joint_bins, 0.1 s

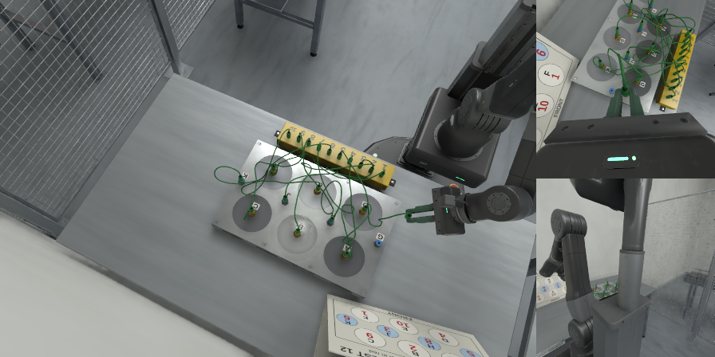R joints -11 19 105 -44 61 96, 485 -101 231, 16 -59 -79, -88 -44 15, 12. Torso joints 431. Base. Camera 906 -300 1195, -34 -17 -93, -44 90 0

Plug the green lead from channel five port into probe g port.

129 136 129 118 124 151 1 128 128 128 128
